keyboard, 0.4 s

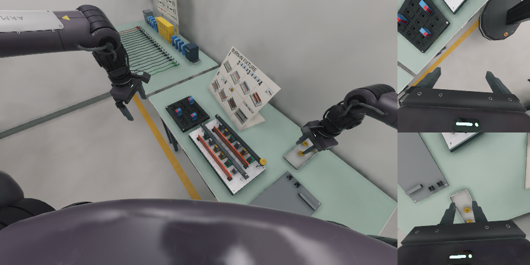R 458 556 283, -1 100 0, -22 0 98, 39. L -252 426 400, 1 100 0, -23 0 -97, 110. Base. Camera 699, 0 84 54, 100 0 0

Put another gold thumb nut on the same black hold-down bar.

R> d39 f9 w14 q16
